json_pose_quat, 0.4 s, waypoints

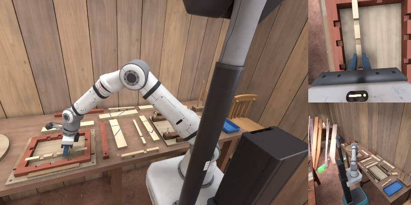R 373 575 36, 1 29 -96, 100 1 2, 15. Base. Camera -291 395 626, 83 -35 -43, -35 -93 9
{"arm": {"position": [0.373, 0.575, 0.036], "rotation": [0.097, -0.695, -0.704, -0.108], "gripper": 0.015}, "base": [0.000, 0.000, 0.000]}

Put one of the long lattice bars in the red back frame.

{"arm": {"position": [0.372, 0.574, 0.034], "gripper": 0.028}}
